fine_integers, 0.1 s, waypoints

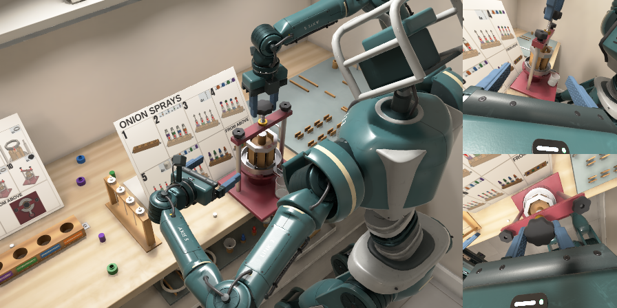R 365 90 279, 3 0 -100, -18 -98 -1, 49. L 327 283 203, 25 -95 -21, -97 -25 0, 109. Base. Camera -398 807 1057, 58 -46 -67, -64 -77 -3
36504,9034,27885,-31247,2822,-497,4945,32694,28306,20272,15638,-12101,12691,10853,0,0,0

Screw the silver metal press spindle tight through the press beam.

36536,9063,27951,-27015,15776,-423,4571,32684,28370,20281,15641,-12102,12691,10853,0,5,0
